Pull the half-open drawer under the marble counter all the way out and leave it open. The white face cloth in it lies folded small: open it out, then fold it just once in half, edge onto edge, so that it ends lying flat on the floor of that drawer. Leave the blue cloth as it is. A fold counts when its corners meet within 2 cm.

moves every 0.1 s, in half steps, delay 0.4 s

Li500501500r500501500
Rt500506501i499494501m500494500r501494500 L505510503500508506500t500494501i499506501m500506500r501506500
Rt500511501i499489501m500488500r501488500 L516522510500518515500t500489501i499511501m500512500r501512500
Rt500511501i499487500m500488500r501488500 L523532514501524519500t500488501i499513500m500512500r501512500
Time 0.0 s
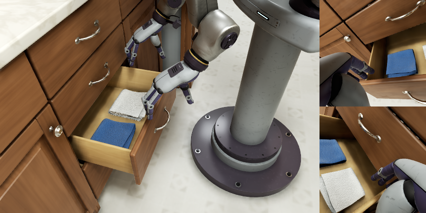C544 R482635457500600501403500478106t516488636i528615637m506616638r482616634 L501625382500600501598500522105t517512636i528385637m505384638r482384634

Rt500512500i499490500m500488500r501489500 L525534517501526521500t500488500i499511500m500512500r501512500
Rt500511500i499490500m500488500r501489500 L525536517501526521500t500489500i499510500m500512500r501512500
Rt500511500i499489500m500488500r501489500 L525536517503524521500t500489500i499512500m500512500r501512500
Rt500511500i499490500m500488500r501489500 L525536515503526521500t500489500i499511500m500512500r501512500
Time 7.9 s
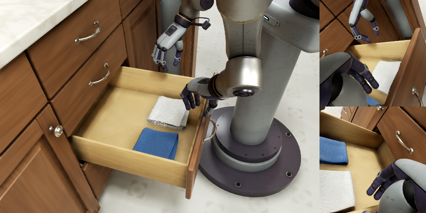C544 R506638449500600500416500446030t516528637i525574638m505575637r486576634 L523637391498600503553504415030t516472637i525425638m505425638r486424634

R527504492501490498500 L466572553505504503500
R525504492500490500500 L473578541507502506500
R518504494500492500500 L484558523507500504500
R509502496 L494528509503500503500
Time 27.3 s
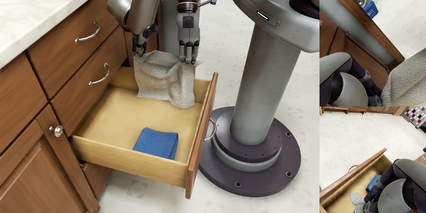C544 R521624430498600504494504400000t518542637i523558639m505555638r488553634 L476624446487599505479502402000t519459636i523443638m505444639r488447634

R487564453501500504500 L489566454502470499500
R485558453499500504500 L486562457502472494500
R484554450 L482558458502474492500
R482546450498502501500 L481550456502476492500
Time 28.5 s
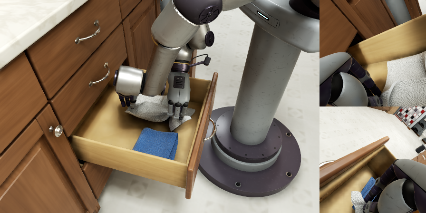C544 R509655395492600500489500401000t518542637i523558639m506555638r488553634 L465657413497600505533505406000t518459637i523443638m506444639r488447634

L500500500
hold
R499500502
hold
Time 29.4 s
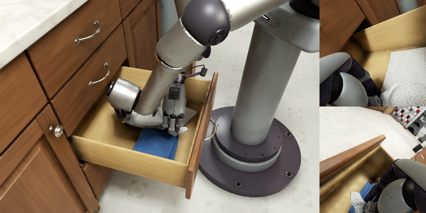C544 R507657389493600498487497401000t518542637i523558639m506555638r488553634 L463660407500600505539505408000t518459637i523443638m505444639r488447634

R527438573504484499500 L528434569497524510500
R525436572503486497500 L524432566497524505500
R523432572503490495500 L520428565497524503500
R521434570502492492500 L518428565498524501500
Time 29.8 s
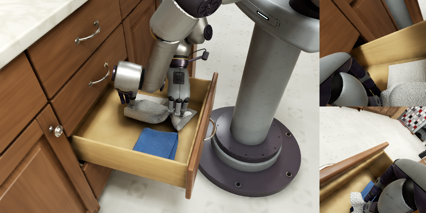C544 R512647402492600501499501400000t518542637i523558639m506555638r488553634 L468649420493600504524506403000t518459637i523443638m505444639r488447634

R521436571502492492500 L520430567498526499500
R521440571503492490500 L520434567498526499500
R519446569505492487500 L520440567498526501500
R519452571506490485500 L519446571499528502500
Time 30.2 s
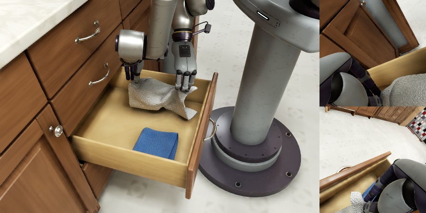C544 R517632417493600502509502400000t518542637i523558639m506555638r488553634 L473634434489599504506504400000t519459637i523443638m506444639r488447634

R519458571509488482500 L520456575499530502500
R514470557508490484500 L515468562499524502500
R506486533 L508484533500514500500
R502496509503500497500 L502496509
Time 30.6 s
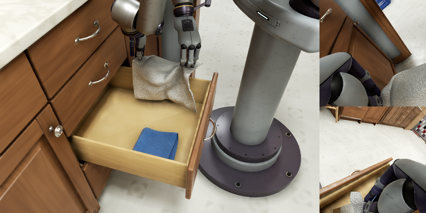C544 R522619433501600504515504401000t518542637i523558639m506555638r488553634 L477620449489599503487502401000t519459637i523443638m505445639r488447634

hold
R500500500
hold
hold
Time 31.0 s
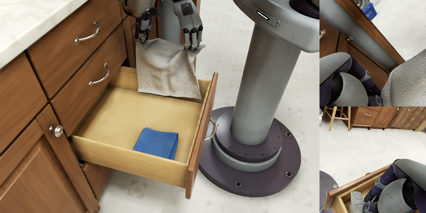C544 R525614443509599508521506402000t518542637i523558639m505555638r488553634 L479614460488599504473501404000t519459637i523443638m505445639r488447634

hold
hold
hold
hold
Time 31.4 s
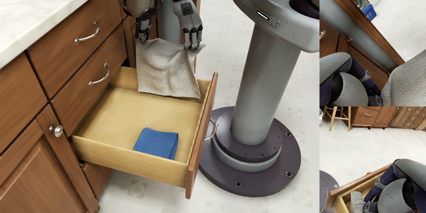C544 R525614443509599508521506402000t518542637i523558639m506555638r488553634 L479614460488599505472501404000t519459637i523443638m505445639r488447634

hold
hold
hold
hold
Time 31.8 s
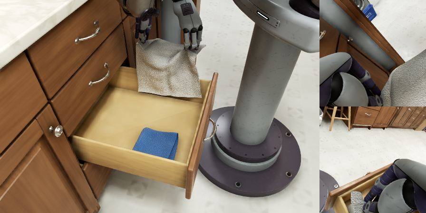C544 R525614443509599508520506402000t518542637i523558639m505555638r488553634 L479614460488599505473501404000t519459637i523443638m505445639r488447634

hold
hold
hold
R494530482494502509500 L494518482502498501500
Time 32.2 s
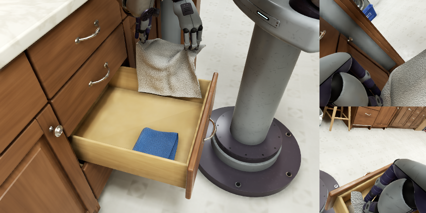C544 R525614443509599508520506402000t518542637i523558639m505555638r488553634 L479614460488599505473501404000t519459637i523443638m505445639r488447634

R489558464490504516500 L487536462
R487566453494504517500 L483542448501496502500
R486558449496504515500 L482540444501492502500
R485554445496504514500 L485542440501488502500
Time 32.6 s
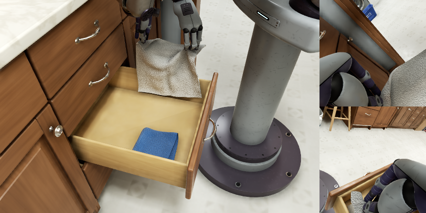C544 R524617441507600506520505402000t518542637i523558639m505555638r488553634 L479615459488599505473502404000t519459637i523443638m506445639r488447634

R486552443497502510500 L485544440501484502500
R486554441500500508500 L485546440503480503500
R487554445500500506500 L485550445503476503500
R489558448500500506500 L486560449504472501500
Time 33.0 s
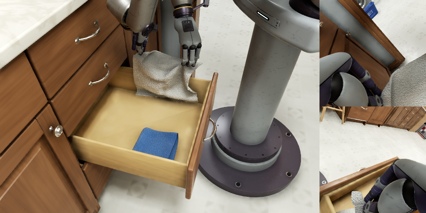C544 R521628432497600503517503401000t518542637i523558639m506555638r488553634 L475624448487599506477502403000t519459637i523443638m505445639r488447634

R490560452 L488566451504468501500
R489556456 L487564453504468501500
R488550458 L487562455502468499500
R486544459498500501500 L482558452501470496500
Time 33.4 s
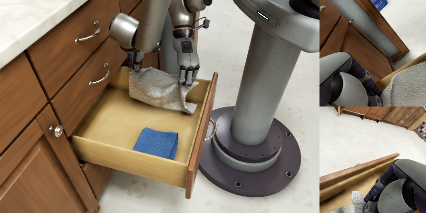C544 R518640420492600503516504401000t518542637i523558639m506555638r488553634 L472634436485599506493505400000t519459637i523442638m505445639r488447634

R486538459496500501500 L480550449501472496500
R486528459494500498500 L479540447501474496500
R484524457492500498500 L475536444502474494500
R482520456492500498500 L474532442500476492500
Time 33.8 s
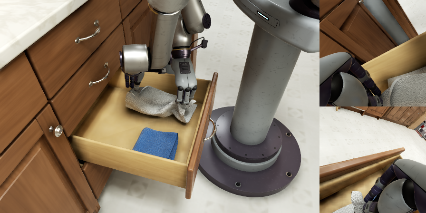C544 R515652410491600503516504401000t518542637i523558639m505555638r488553634 L470648425485599506516508402000t519459637i523442638m506445639r488447634

R483518461494500498500 L477528444500478492500
R490512475496500499500 L487518464501486496500
L495506486
hold
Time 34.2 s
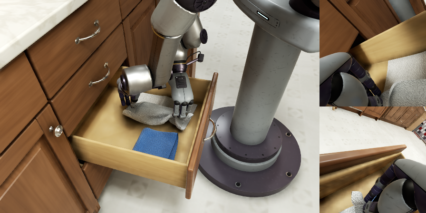C544 R512659399492600498516499401000t518542637i523558639m506555638r488553634 L465658412489599504537508408000t519459637i523443638m505445639r488447634

hold
hold
hold
R509502529502498499500 L504496532499502502500
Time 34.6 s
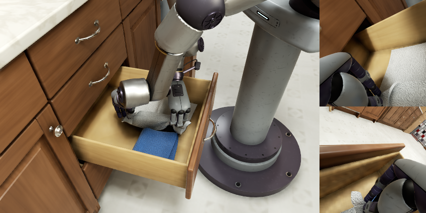C544 R510661396493600497516498401000t518542637i523558639m505555638r488553634 L463660407491600504543508410000t519459637i523443638m505445639r488447634

R516504558505496495500 L511494563499504504500
R518506567508496494500 L513496569
R519508563508496494500 L514500566498502499500
R518508558506494493500 L513506561497502495500
R516510556506494493500 L512510557498500493500
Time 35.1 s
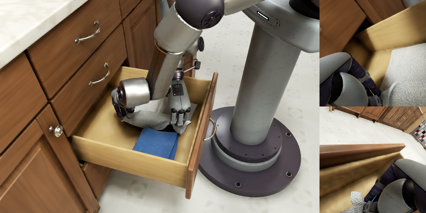C544 R512661401494600498517499401000t518542637i523558639m505555638r488553634 L464659412490599504542508410000t519459637i523443638m505445639r488447634

R514514549505494495500 L510512548498498493500
R513516545505492495500 L507514543498496493500
R512518542505492495500 L508518539498496493500
R511520538503492497500 L506518534500498494500
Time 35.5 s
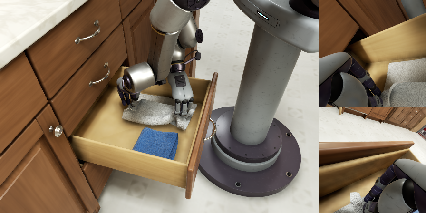C544 R516663414499600502521503402000t518542637i523558639m505555638r488553634 L467660426492600503541506409000t519459637i523443638m505445639r488447634

R510522534502490499500 L505520530500500494500
R509522529504490499500 L504520526498500493500
R504512517 L502512515499498496500
R502504507
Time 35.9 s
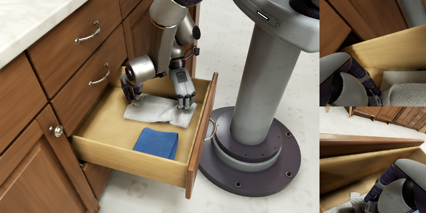C544 R519666424501600506526505404000t518542637i523558639m505555638r488553634 L469663435497600502543503410000t519459637i523443638m506445639r488447634

hold
L500500500
Rt502534484i498479490 Lm500513493
Rt501523490i499488494m500498497r499506501 Lt501479491i499511495m500505496r499494501
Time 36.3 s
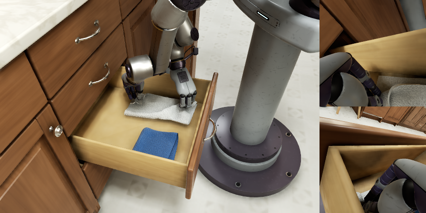C544 R520670429502600508531507405000t519542637i523558639m506555638r488553634 L469667439501600501544500410000t519459637i523443638m506445639r488447634

Rt499501497i501506499m500511500r499513501 Lt499499498i501493499m500491498r499486501
Rt498485500i501516500m500516500r498522500 Lt498514500i502484500m500476501r498477500
Rt498482500i502518499m500520500r499516499 Lt498517501i502481500m500482499r498481500
Rt498483501m500515500r499508499 Lm500487499r499490499
Rt500493500i501505499m500507500r499505499 Lt499506501i501494500m500497499r500496499
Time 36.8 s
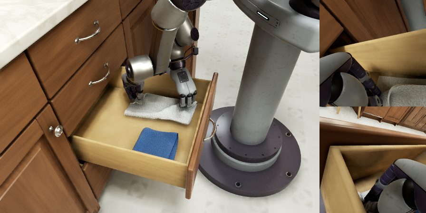C544 R520670429502600508531507405000t519542637i523559639m505556637r488556634 L469667439500600501544501410000t519459636i523442638m506443639r488444634

Rt500499500i500501500 Lt500501500i500499500
hold
hold
hold
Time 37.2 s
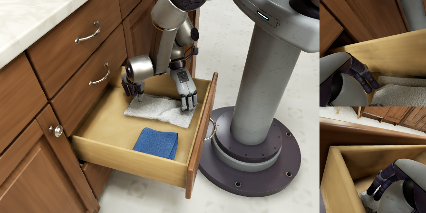C544 R520670429502600508531507405036t516525637i525578638m506578638r486574634 L469667439500600501544501410036t517475637i525422638m506422638r486423634

hold
R498492493502498501500 L498494501502510507500
R494486484506496502500 L495488503507518514500
R492484481507496504500 L495484503508520517500
R494484482507496504500 L497486503508520517500
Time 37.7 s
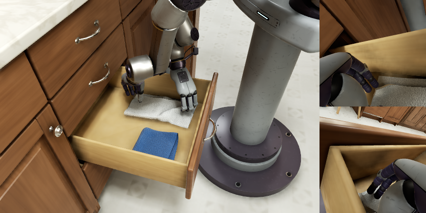C544 R520670429502600508531507405036t517526637i525578638m505578638r486577633 L469667439500600501544501410035t517474637i525423638m506422638r486422634

R494482482505496503500 L495486503508522517500
R494484484506498502500 L496486501508520517500
R494490490504498501500 L498490499506512510500
L500498500501504502500
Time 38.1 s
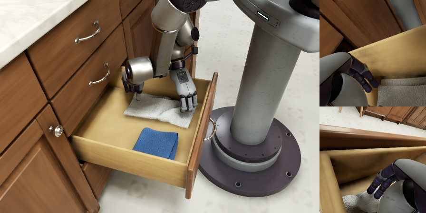C544 R519666426499599512533512406036t516526637i525577638m505578638r486577633 L468664440490599506530509405035t517474637i525423638m505422638r486422634

hold
hold
L503520505494502492500
L506540508490502483500
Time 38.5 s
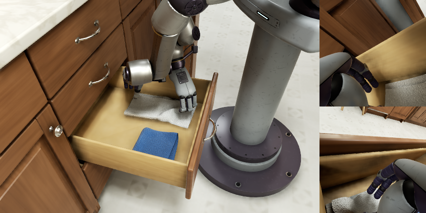C544 R518664423498599515535514407036t516526637i525577638m506578638r486577633 L467662440483598511520514403035t517474637i525423638m505422638r486422634

L506548508488502482500
L503544505489500485500
L503538503492500490500
L504534499497498495500
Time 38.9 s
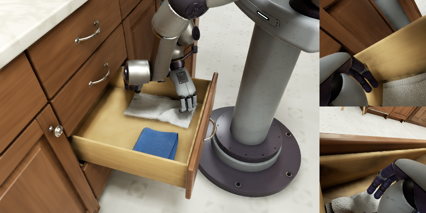C544 R518664423498599515535514407036t516526637i525577638m505578638r486577633 L468667441491599506520508402035t517474637i525423638m505422638r486422634

L502522499501498498500
hold
hold
hold
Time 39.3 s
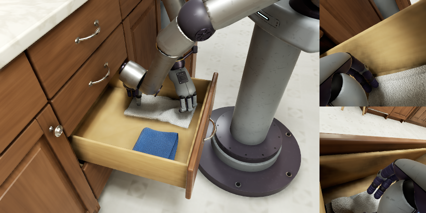C544 R518664423498599515535514407036t516526637i525577638m505578638r486577633 L469674441496600501521502402035t517474637i525423638m506422638r486422634

L502506501t500497500i500504500m500504500r500503500
L502504501t500495500i499506500m500506500r500505500
hold
Lt500495500i499507500m500506500r500505500
Lt500495500i499507500m500506500r500504500
Lt500495500i499507500m500506500r500504500
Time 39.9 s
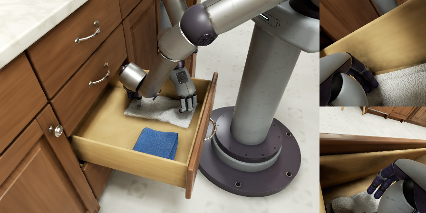C544 R518664423498599515535514407036t516526637i525577638m506578638r486577633 L468675441497600501521502402033t517474637i525424638m505424638r486423634

Lt500495500i499508500m500506500r500504500
Lt500494500i499508499m500506500r500504500
Lt500493500i499509499m500506500r500504500
Lt500493500i499509499m500506500r500504500
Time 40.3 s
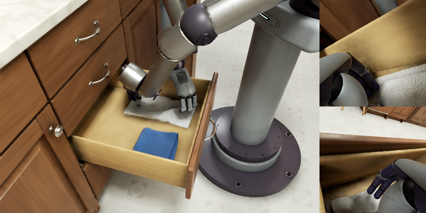C544 R518664423498599515535514407036t516526637i525577638m505578638r486577633 L468675441497600501521502402022t517470637i524431639m506432638r486429634

Lt500496499i499508499m500506500r500504500
Li500505499m500506500r500504500
Li500503499m500506500r500505500
L502502501502500501500t501490498i499507498m500502499r501506500
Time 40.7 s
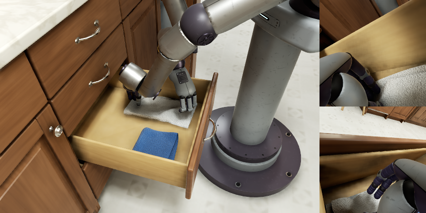C544 R518664423498599515535514407036t516526637i525577638m506578638r486577633 L468674441497600501521502402011t516466638i523438639m505439638r487434634

L504494499515498504500t502478493i499514495m500505496r501509500
L504486499530494506500t504467487i498520491m500508494
L502484499535492507500t505465485i498520490m500510494
L500486500535490507500r500501500
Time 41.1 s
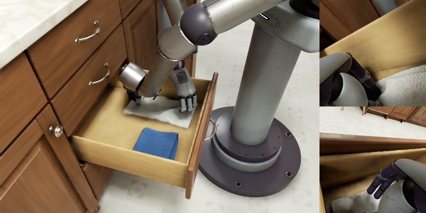C544 R518664423498599515535514407036t516526637i525577638m505578638r486577633 L468674441497600501521502402007t516466638i523441639m506444639r487440634

L503492505535488507500
L502496507531488506500
L501498504520492503500i498522491
hold
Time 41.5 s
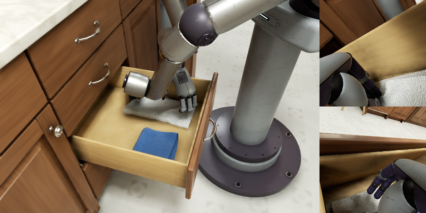C544 R518664423498599515535514407036t516526637i525577638m506578638r486577633 L469671442492596525525526407000t516460636i523443638m506444638r488448634

Lm500511495
Lt505467485i498522490
Lm500512494
Lt505466485
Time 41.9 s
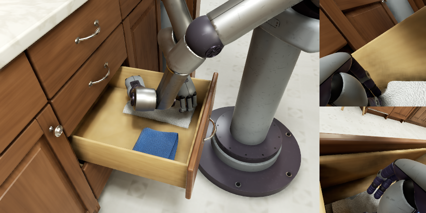C544 R518664423498599515535514407036t516526637i525577638m506578638r486577633 L469670444488591539530541414000t516460637i523443639m506444638r488448634

L501496498504498501500
L502484494512494503500
L502478494516494502500
L499486496510496501500
L501496498504498501500
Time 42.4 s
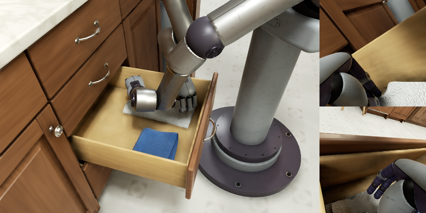C544 R518664423498599515535514407036t516526637i525577638m505578638r486577633 L469670444487590541530543415000t516461637i523444639m505444638r488448634

hold
hold
hold
hold
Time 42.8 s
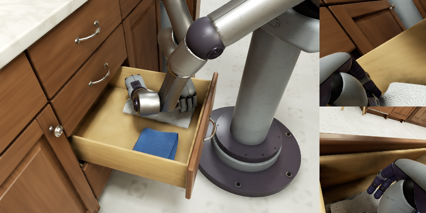C544 R518664423498599515535514407036t516526637i525577638m505578638r486577633 L469667443485587546532549419000t516460637i523444639m505444638r488448634

L501512502
L501520502
L504516501
hold
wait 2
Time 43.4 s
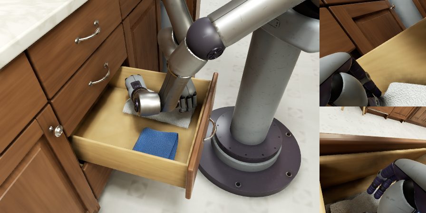C544 R518664423498599515535514407036t516526637i525577638m505578638r486577633 L470669444485587546532549419000t516460637i523444639m506444638r488448634

Lt504470488i498519492m500509495r500498500
Lt503487495i500501499m500497498r499488501
Lt501507499i501487500m500484499r498479501
Lt501514500i502482500m500478501r498482500
Lt501518501i502482500m500482500r499491499
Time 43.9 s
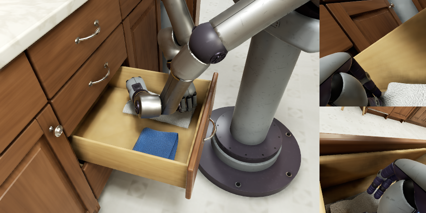C544 R518664423498599515535514407036t516526637i525577638m506578638r486577633 L470670443484587546532549419000t516460637i523444639m505444638r488447634

Lt500511501i501489499m500492500r499493499
Lt500503500i500496499m500499499
hold
Lt500499500m500501500
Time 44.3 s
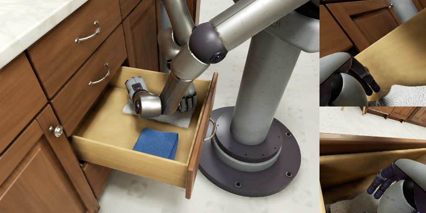C544 R518664423498599515535514407036t516526637i525577638m505578638r486577633 L470670443484587546532549419034t517474637i525424639m505422638r486427634

hold
L499492498496500499500
L497478495490500497500
L496468491484498498500
L499464489482498497500
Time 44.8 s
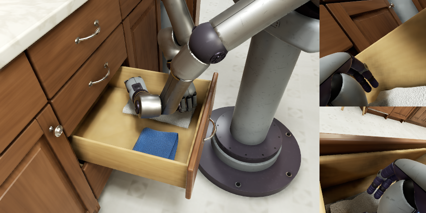C544 R518664423498599515535514407036t516526637i525577638m505578638r486577633 L470670443484587546532549419035t517475637i525423638m505422638r486422634

L500472492486500496500
hold
L502498501498500499500
hold
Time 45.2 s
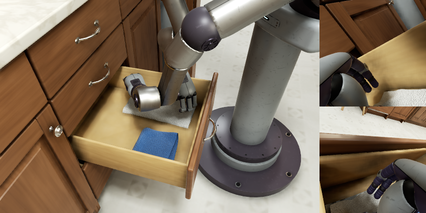C544 R518664423498599515535514407036t516526637i525577638m505578638r486577633 L470664441485592537534540415035t517474637i525423638m506422638r486422634

hold
hold
R502468501496514501500 L500470492489498495500
R501436502491526502500 L504440485477496492500
